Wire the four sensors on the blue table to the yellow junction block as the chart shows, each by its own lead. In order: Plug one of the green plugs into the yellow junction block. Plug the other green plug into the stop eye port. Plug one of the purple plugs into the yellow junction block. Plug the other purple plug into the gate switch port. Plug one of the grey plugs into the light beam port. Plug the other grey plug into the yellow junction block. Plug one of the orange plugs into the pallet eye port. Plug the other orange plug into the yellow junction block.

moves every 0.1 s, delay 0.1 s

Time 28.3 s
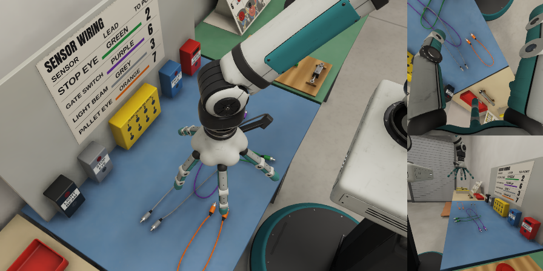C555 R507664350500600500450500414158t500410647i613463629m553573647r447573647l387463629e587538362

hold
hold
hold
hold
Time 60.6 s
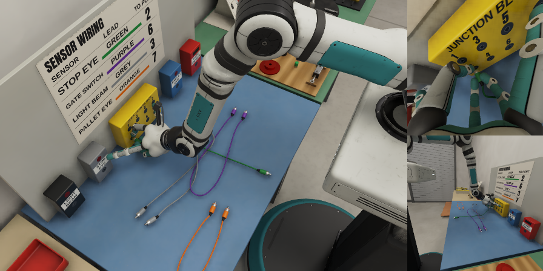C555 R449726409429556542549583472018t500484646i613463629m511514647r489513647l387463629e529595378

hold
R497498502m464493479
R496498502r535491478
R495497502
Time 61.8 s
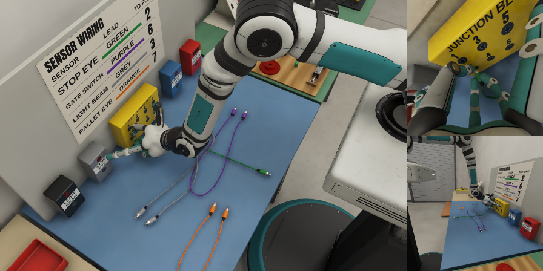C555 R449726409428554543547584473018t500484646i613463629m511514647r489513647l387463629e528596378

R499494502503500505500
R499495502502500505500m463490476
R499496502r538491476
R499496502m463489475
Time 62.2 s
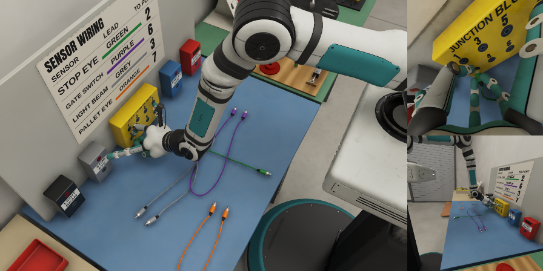C555 R449726409426550544543587474019t500484646i613463629m511515648r489513647l387463629e528598378

Rr538490475
Rm463488475
hold
R499496503502500503500m463487474
R498497504503500504500r538489475
R497497504503500504500r538489474
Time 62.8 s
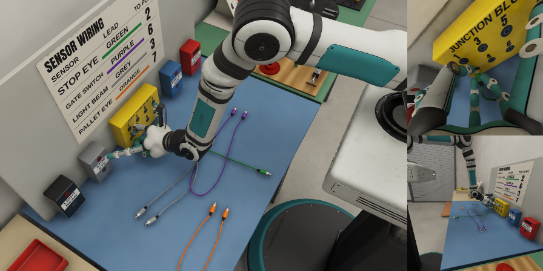C555 R449726409424548545542588476019t500484646i613463629m510515647r488513647l387463629e528599378

R496496505502500504500m463487473
Rm463486473
R497496505501501503500
R497496504
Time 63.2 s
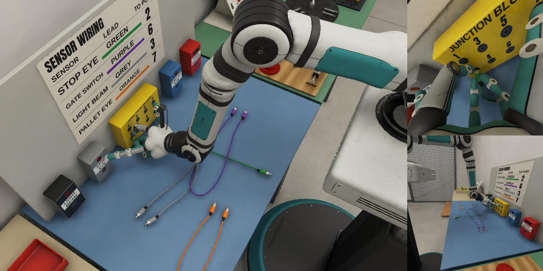C555 R449725409423546545540589477019t500484646i613463629m510515647r488512647l387463629e527600378

Rm464484472
Rr508502497
Rm477485478r482510517
Rm480486480r476512521
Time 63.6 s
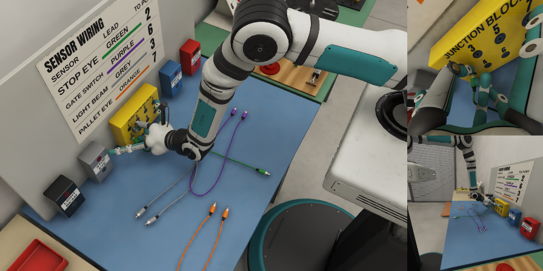C555 R449725413424545547539589477019t500484646i613463629m496514642r522499623l387463629e527600379

Rm481486482r477514519
R497497493t500497500m483489483r481517514
R499497492t500499500m482488484r487513511
R500497492t500502500m492492493r487512510
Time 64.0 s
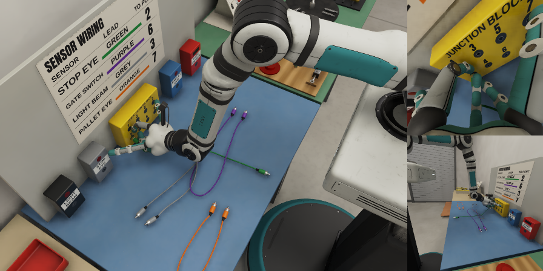C555 R449725412424544547538590478008t500482646i613463629m498516644r501502637l387463629e527600378

R501497492m502495499r491510509
R502496492t500499500m504496499r490515508
R503496493t500499500m500497499r494512506
R505497496t500497500m504501501r497507502
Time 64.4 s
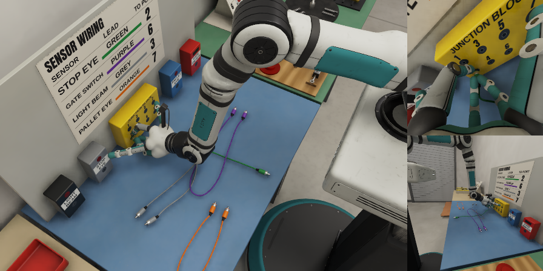C555 R449724408423544546538590478016t500483647i613463629m504512644r489514647l387463629e527599377

R506497498t500495500m508506502r498505500
R505498499t500492500m512509502r497505499
Rt500489500m511511501r495507499
R502499500t500489500m509511501r494509500
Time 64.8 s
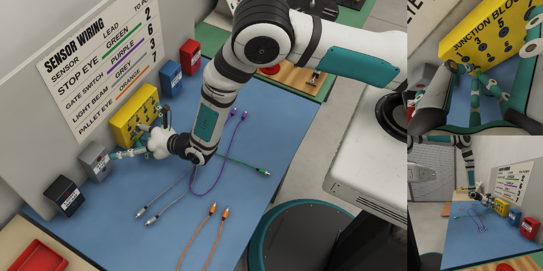C555 R451724408423544546538590477029t500477647i613463629m512517646r486519647l387463629e528598376

Rt500492500r495507500
hold
Rt500498500
Rt500501500m499499500r501499500
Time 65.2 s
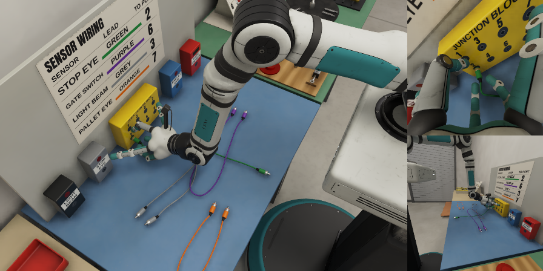C555 R451724408423544546538590477050t500467647i613463629m519527647r481527647l387463629e528598377

R501501500501500501500
R501503499502500502500t500505498i498501502m497496498r503496498l502501502
R501507499503500504500t500502500i501500500m499498500r501498500l499500500
R501509499504500505500t500502499i500500501m499498499r501498499l500501500
R500510500503500504500t500498501i501500499m501501501r499501501l499500499
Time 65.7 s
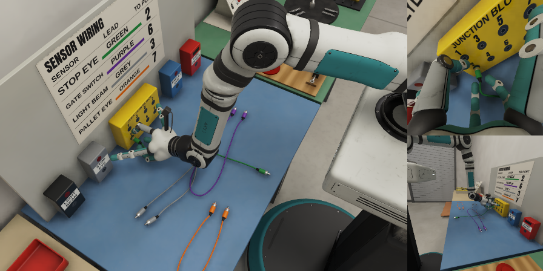C555 R451727408421539547534592481043t500471646i613463629m517524646r483524646l387463629e526604376

R499508501501500503500t500499500m500500501r500499500
R499507502t500504499i499500501m498497499r502497499l499499499
R499505502t500501500i502499498m499499500r500499500l498499497
R500503501t500502499i502499498m498498499r502498499l498499498
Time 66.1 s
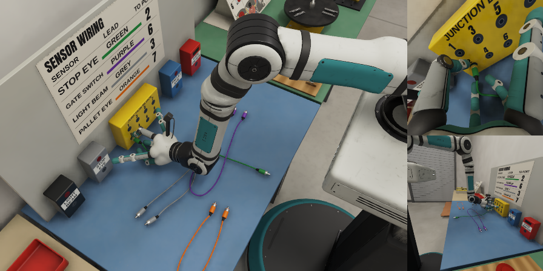C555 R450730408420536548531593482040t500472646i610464632m517523646r483522646l390464632e525609376

Rt500499501i502499498m501501501r499501501l497499497
Rt500499501
hold
hold
hold
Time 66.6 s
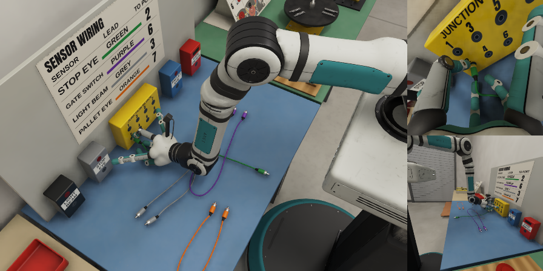C555 R450730408420536548531593482042t500471647i612463630m517523647r483523647l389464631e525609376

hold
hold
hold
hold
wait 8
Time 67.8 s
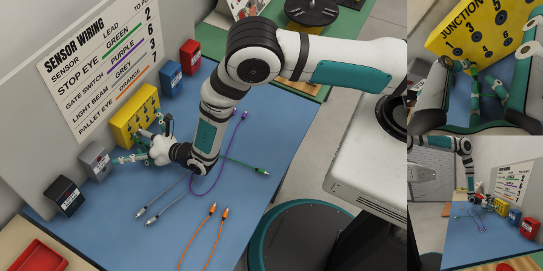C555 R450730408420536548531593482042t500471647i612463630m517523647r483523647l389464631e525609376

hold
hold
hold
hold
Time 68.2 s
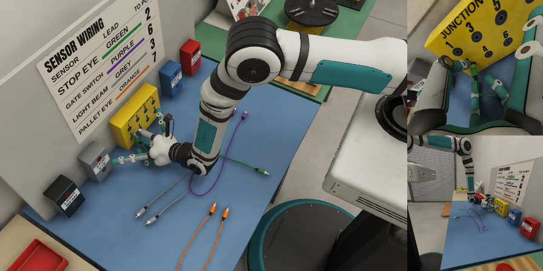C555 R450730408420536548531593482042t500471647i612463630m517523647r483523647l389464631e525609376

hold
hold
hold
hold
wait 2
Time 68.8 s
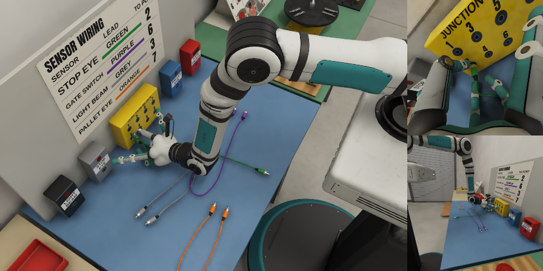C555 R450730408420536548531593482042t500471647i612463630m517523647r483523647l389464631e525609376

hold
hold
hold
hold
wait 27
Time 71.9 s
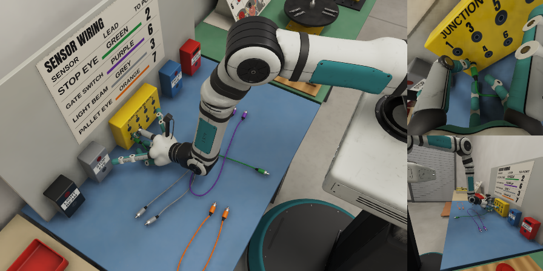C555 R450730408420536548531593482042t500471647i612463630m517523647r483523647l389464631e525609376

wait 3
R498498502m499499500r501499500l499500498
R497497503t500504500m497497500r503497500
R498498502t500505500m497496500r503496500
Rt500505500m497495500r503496500l497499497
R501499500t500505500m497495500r503496500
